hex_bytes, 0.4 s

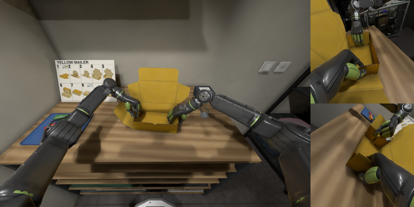R 128 481 391, -1 100 -1, -99 -1 14, 25, tips 16 43 121, 21 83 127, 4 82 126, -12 85 121, -27 84 110. L -114 442 411, 17 89 -43, -98 11 -15, 0, tips 15 -40 124, 17 -52 126, 7 -45 63, -10 -43 56, -22 -42 51. Base. Head 0 40. Camera 502, 0 64 77, 100 0 0

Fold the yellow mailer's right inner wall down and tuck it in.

8007DD8015F88047FAEAD7FB8008138008008008017EF7FC8008008008008008007FE804800800800800FFF800800800800800800800800800800800800800800800800800800800800
